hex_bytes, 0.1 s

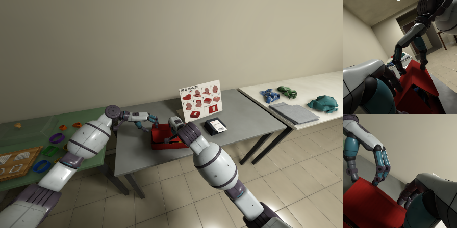R 12 572 475, -7 96 28, -23 -29 93, 56, tips 22 19 154, 30 96 154, 6 96 154. L -134 585 509, 46 89 3, -85 45 -26, 47, tips 21 -24 153, 30 -92 155, 6 -92 155. Base. Head 0 42. Camera 1518, 0 67 74, 100 0 0

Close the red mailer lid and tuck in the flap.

8027F67F78008008008E78008008008008008008008008007F07F67E47E67F78009A1800800800800800800800800800800800800800800
